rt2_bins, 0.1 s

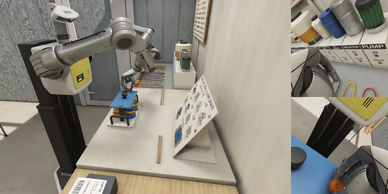R 388 97 140, 0 1 -100, -100 5 0, 19, tips 16 33 134, 27 69 135, 6 67 134, -11 47 60. L 548 485 218, -1 0 -100, -67 -74 1, 19, tips 16 -26 123, 17 -76 123, 7 -47 80, -11 -43 71. Base. Camera 650 -870 583, -13 88 -46, 99 13 -2

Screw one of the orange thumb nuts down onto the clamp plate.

0 127 128 128 128 128 86 245 128 128 128 128 128 128 128 128 128 128 128 128 128 128 128 128 128 128 206 128 128 128 128 128 128 128 128 128 128 128 128 128 128 128
